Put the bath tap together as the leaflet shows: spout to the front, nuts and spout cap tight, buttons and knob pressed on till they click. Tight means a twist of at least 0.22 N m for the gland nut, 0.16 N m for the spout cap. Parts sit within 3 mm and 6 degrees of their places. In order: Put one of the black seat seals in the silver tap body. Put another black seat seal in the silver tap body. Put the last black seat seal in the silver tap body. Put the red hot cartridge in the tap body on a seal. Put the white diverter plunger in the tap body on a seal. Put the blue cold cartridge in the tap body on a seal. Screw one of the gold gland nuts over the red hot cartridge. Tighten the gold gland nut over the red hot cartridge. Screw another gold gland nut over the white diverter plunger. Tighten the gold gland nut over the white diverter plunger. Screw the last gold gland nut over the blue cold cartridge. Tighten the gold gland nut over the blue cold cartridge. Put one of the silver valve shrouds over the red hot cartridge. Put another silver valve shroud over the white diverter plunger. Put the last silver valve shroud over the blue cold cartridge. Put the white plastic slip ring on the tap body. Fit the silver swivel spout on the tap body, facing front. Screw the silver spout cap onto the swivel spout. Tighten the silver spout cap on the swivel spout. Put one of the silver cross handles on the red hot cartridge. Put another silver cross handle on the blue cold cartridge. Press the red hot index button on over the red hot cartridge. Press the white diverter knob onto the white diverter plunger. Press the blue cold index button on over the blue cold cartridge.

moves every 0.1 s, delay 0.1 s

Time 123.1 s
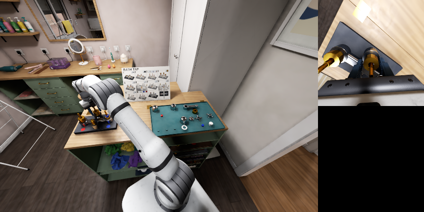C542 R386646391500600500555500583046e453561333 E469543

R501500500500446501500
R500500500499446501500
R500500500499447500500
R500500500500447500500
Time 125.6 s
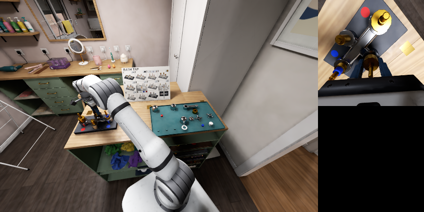C542 R386646391500600500430500571039e453561333 E469543

R500499500501554499500
R500499500501554499500
R500499500500553499500
R500499500501553500500
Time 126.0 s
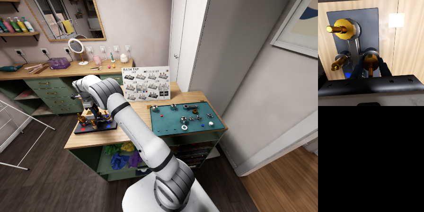C542 R386646391500600500503500600039e453561333 E469543

R500499500501554500500
R500499500501554499500
R500499500501553499500
R500499500501553499500
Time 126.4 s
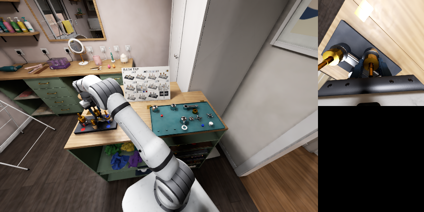C542 R386646391500600500574501567039e453561333 E469543

R500499500501554499500
R500499500501554499500
R500499500501553498500
R501499500501553498500
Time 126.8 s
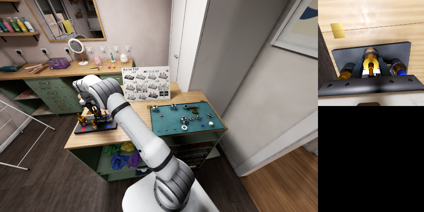C542 R386646391499600499600501503039e454561333 E469543

R501499500501554498500
R501499500500554498500
R501499500500553498500
R501499500500553498500
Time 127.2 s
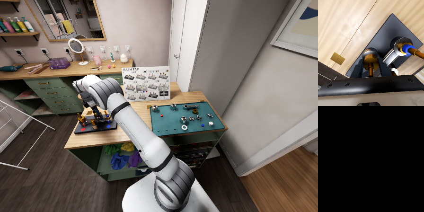C542 R386646391499600500564501423039e454561333 E469543

R501499500500554499500
R501499500500554499500
R501499500500554499500
R501499500500550499500
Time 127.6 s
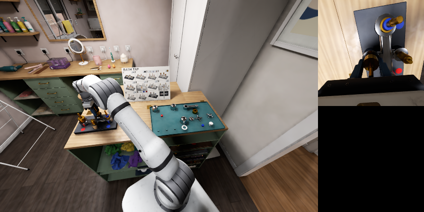C542 R386646391499600500489500401039e454561333 E469543

R501499500500531499500
R501499500500511499500
hold
hold
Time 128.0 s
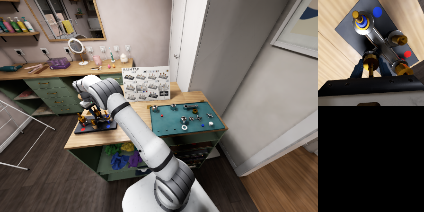C542 R386646391499600500453500412039e454561333 E469543

hold
hold
R501499500500500499514
R501499500500500499507
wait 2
R500500499
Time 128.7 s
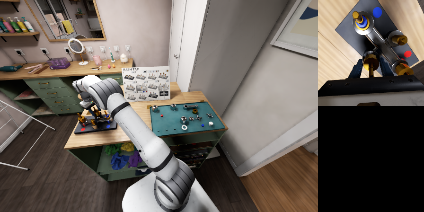C542 R386646392500600500453500412046e453561333 E469543

hold
R500500499500488500500
R500500500499466500500
R500499500499452500500
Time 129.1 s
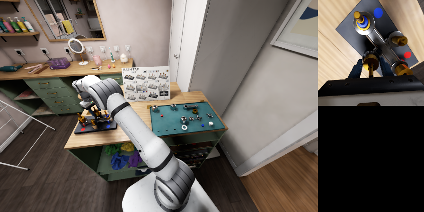C542 R386646391500600500465500406046e453561333 E469543

R500500500499447501500
R500500500500446501500
R501499500500447500500
R500499500499447500500
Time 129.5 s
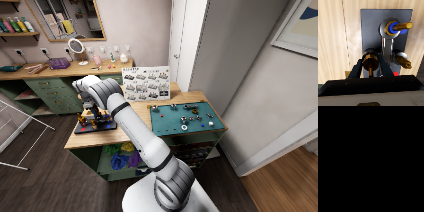C542 R386646391500600500543500410046e453561333 E469543

R500500500499447500500
R500500500500447500500
R500499499500446501500
R500499499499446500500
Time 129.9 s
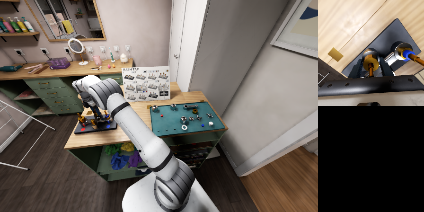C542 R386646391500600500595500468046e453561333 E469543

R501500500499447500500
R500501500499447500500
R500499500500447500500
R500499500500446500500
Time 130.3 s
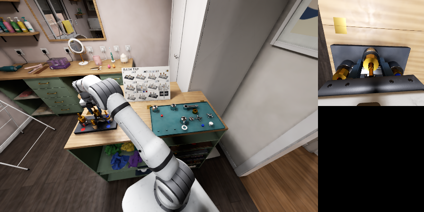C542 R386646391500600500589500546046e453561333 E469543

R500500500499446500500
R500500500499447500500
R500500500499447501500
R500499500500447501500
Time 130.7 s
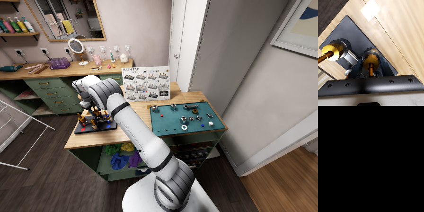C542 R386646391500600500528500596046e453561333 E469543

R501499500500447500500
R500500500500446500500
R500500500499446500500
R500500500499447500500
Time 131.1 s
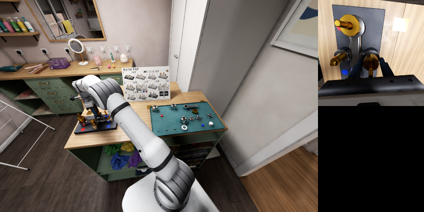C542 R386646391500600500459500591046e453561333 E469543

R500500500500447501500
R500500499500447501500
R501499499500447500500
R500499500500458500500
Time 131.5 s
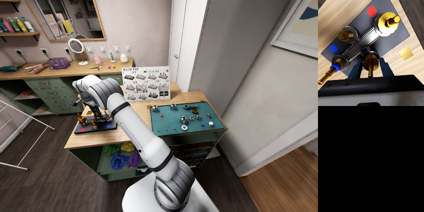C542 R386646391500600500406500534046e453561333 E469543

R500500500500480500500
R500500500500495500500
hold
R500499500500500500484
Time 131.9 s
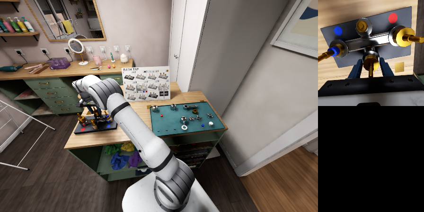C542 R386646391500600500400500496046e453561333 E469543

hold
hold
hold
hold
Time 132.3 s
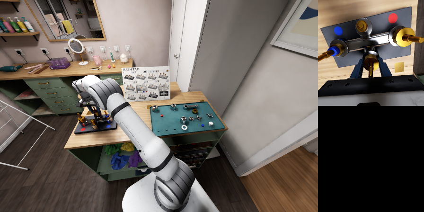C542 R386646391500600500400500496039e453561333 E469543

hold
R500500500500511500500
R500500500500531500500
R500500500500544500500
R500500500500548500500
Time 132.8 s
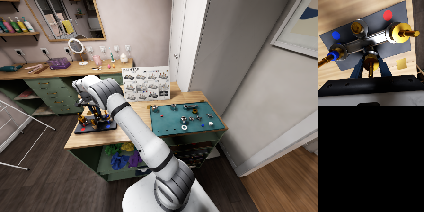C542 R386646391500600500404500526039e453561333 E469543

R500500500501549500500
R500500500501549500500
R500500500501548499500
R500500500500548499500
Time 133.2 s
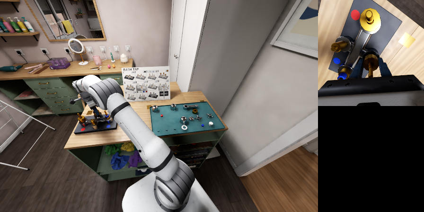C542 R386646391500600500438500579039e453561333 E469543

R500500500500549500500
R500500500500549500500
R501500500501549499500
R501500500501549499500
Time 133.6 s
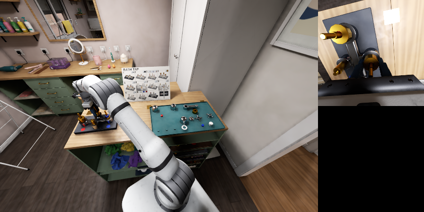C542 R386646391500600500507500600039e453561333 E469543

R501500500501548499500
R501500500501548499500
R501500500501549499500
R501500500501549499500
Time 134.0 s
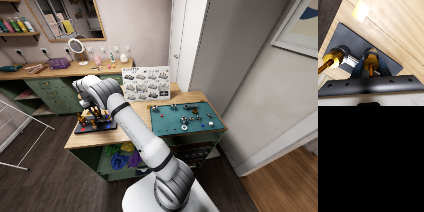C542 R386646391499600500578501563039e454561333 E469543

R501500500501538499500
R501500500501518499500
hold
R501500500500502499500
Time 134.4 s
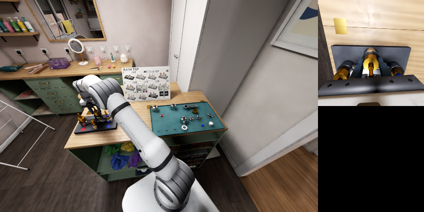C542 R386646391499600500597501525039e454561333 E469543

hold
hold
R501500500500502499514
R501500500500502499513
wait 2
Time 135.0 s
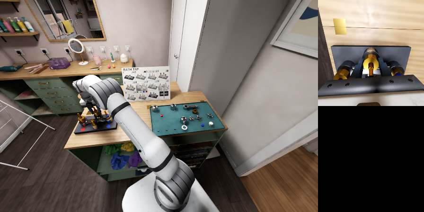C542 R386646391499600500597501524044e454561333 E469543

hold
hold
hold
hold
R500485500
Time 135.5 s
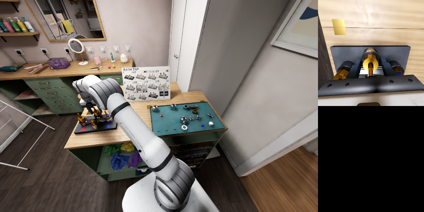C542 R386647391500600500597500523052e453561333 E469543

R500469500
R503456500500499500500
R510454500500497500504
R526464503500492500500
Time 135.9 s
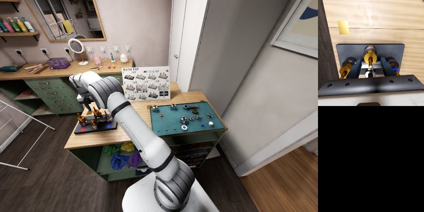C542 R387632391500600500597500525052e457556331 E469543

R542479504500487500500
R551494504500485500500
R553504504500484500500
R554508504500484500500
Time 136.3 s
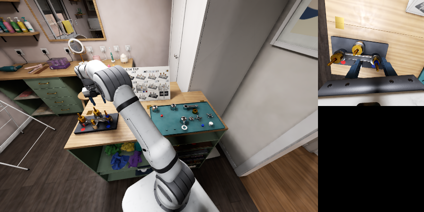C542 R405625393500600500591500543056e470543328 E469543

R554508505499484500500
R553507505499484499503
R553507505500484499500
R553507505500484500500
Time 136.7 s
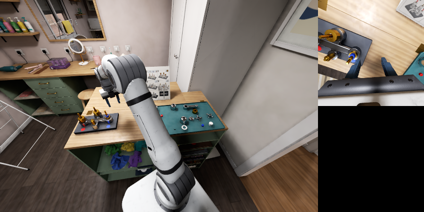C542 R425629395500600500579500561056e479537326 E469543

R554507504500484500494
R554508504500484500500
R553508505500484499500
R553508505500484499500
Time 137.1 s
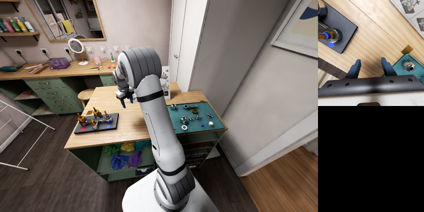C542 R449632397499600500562500578053e491532324 E469543

R553508505500484500500
R553507504500484500500
R553507505500484500500
R553507505500484499500
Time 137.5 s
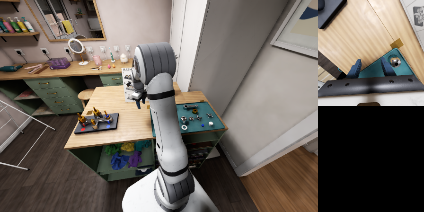C542 R475636399499600500539500592053e502529324 E469543

R553508505500484499500
R553508505500483500500
R553508505500483500500
R553508505500484500500
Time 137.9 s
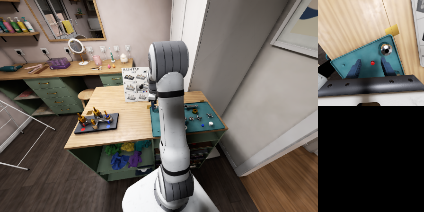C542 R499640402499600500514500599053e511529326 E469543

R553508504500484499500
R553508505500484499500
R553508505500484500500
R553508505500484500500
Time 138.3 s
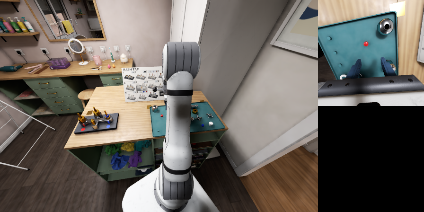C542 R522643404500600500490500600053e520531329 E469543

R553508505500484500500
R553507506501484500500
R553508505501484500500
R553508505500484499500
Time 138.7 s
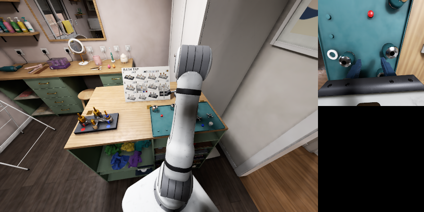C542 R543646406499600500469500595053e527533332 E469543

R552508505500484499500
R548507505500485500500
R543506504500487500500
R534507503500490499500
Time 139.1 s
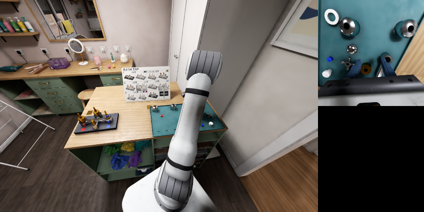C542 R565650408499600500448500585053e538538336 E469543

R525508503501492499500
R514508502
R506508500500499500500
R501505500
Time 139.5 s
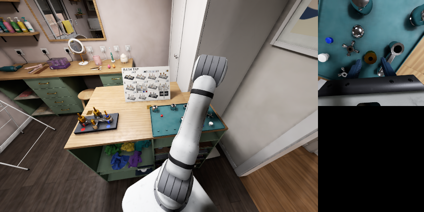C542 R577654409500600500438500578053e544543339 E469543

hold
hold
R499509500
R499518500
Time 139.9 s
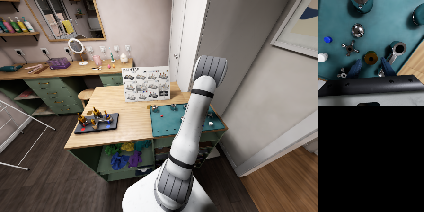C542 R577655409500600500438500578053e545543340 E469543

R500520500
R500515499
R500508499
hold
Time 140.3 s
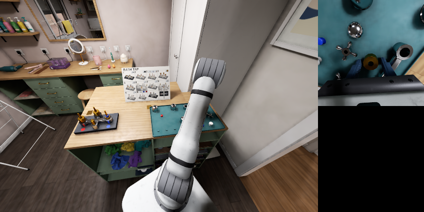C542 R577662409500600500438500578053e546546342 E469543

hold
R500500500500500500477
hold
hold
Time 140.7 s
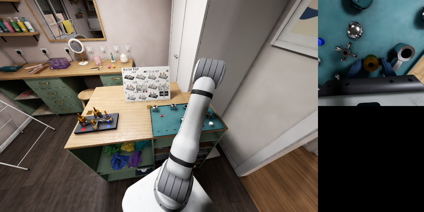C542 R577663409500600500438500578045e546546343 E469543

R500499500
hold
hold
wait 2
R497486499500499500500
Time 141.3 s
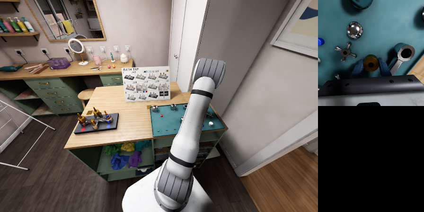C542 R577662409500600500438500578039e546546343 E469543

R490472498500497500500
R474471495500493500500
R458479493500490500500
R449485493500488500500
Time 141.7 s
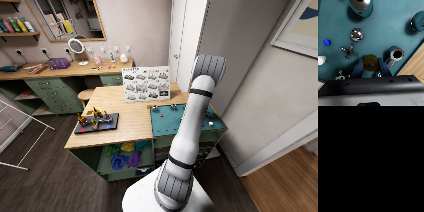C542 R571654408500600500434500575039e541541338 E469543

R447488491500487500500
R448490491500487501500
R447490491500487501500
R447490491499487500500
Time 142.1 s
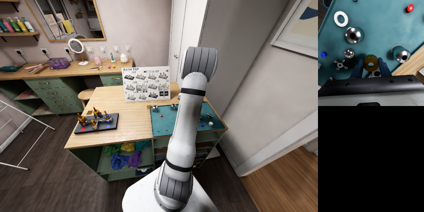C542 R546648404500600500420500559039e527532331 E469543

R447490491499487500500
R447490492500487501500
R447490492500487501500
R447490491500487501500
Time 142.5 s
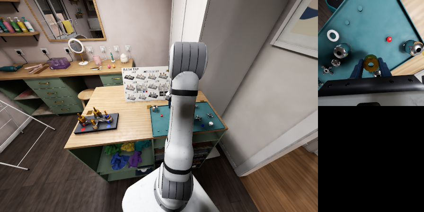C542 R522644400500600500409500542039e517529325 E469543

R447491492500487501500
R447490492500487500500
R447490491500487500500
R447490491500487501500
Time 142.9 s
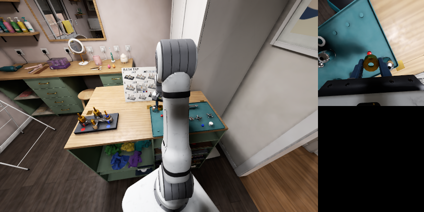C542 R502640397501600500403500526039e511527322 E469543

R448490492500487501500
R447490492499487501500
R447490492499487501500
R447491492500486500500
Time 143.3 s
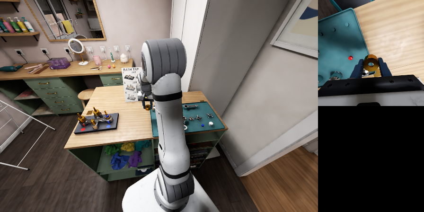C542 R476635393500600500400500504039e501527319 E469543

R447490492500486500500
R447490492500487501500
R447491492500488501500
R447491492500487501500
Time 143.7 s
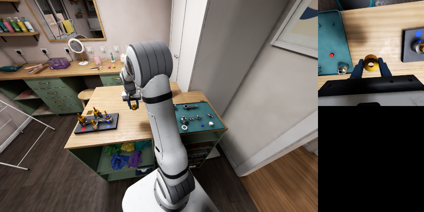C542 R455632389500600500401500486039e495528318 E469543

R446490492500487501500
R447490492500487500500
R448490492500487500500
R451491492500488501500
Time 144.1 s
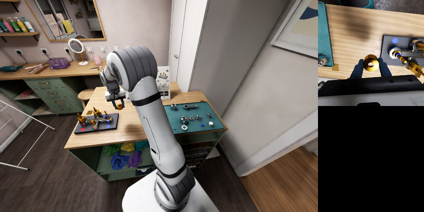C542 R432628386500600500406500467039e484531319 E469543

R457492493500489501500
R465495494500491500500
R473499496500494500500
R485504498500497501500
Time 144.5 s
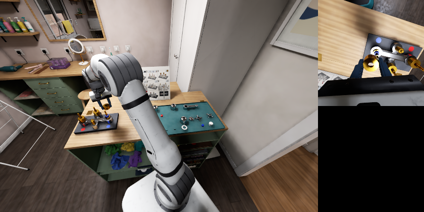C542 R411625382501600500413501451039e473537321 E469543

R495506499
R500505500
hold
hold
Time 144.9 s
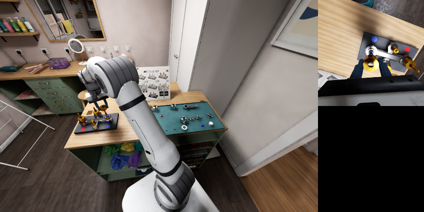C542 R409627382500600500414500449039e472538321 E469543

hold
hold
R500509500
R500520500
R500529500
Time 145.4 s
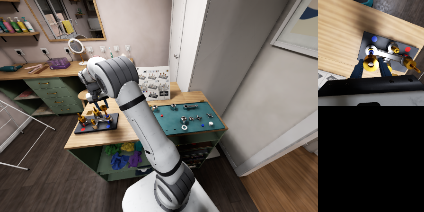C542 R409630382500600500414500449039e471539322 E469543

R500531500
R500528499
R500521500
R500514499
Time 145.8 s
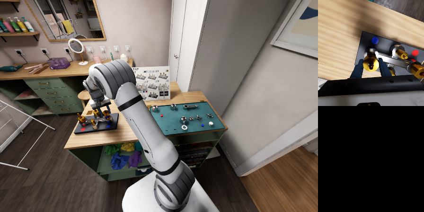C542 R409642382500600500414500449039e469542325 E469543

R500509500
R500504500
hold
hold
